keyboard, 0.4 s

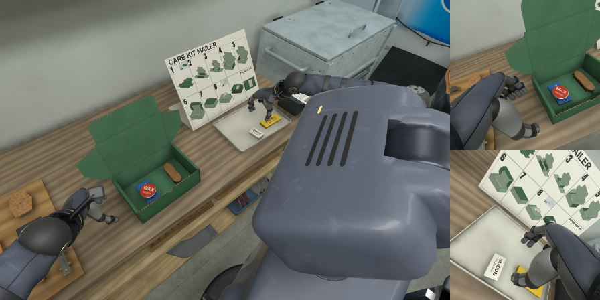R 165 653 727, 0 100 1, -70 0 72, 58, tips 15 10 125, 24 84 126, 6 83 125, -10 40 67, -22 39 59. L -285 597 280, 31 91 26, 66 -1 -75, 62, tips 15 -8 124, 21 -85 126, 4 -85 125, -13 -86 121, -28 -88 109. Base. Camera 1578, 3 78 63, 100 -4 0

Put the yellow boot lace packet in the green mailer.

R> d59 f6 w49 e6 x1 ring 0 0 -1
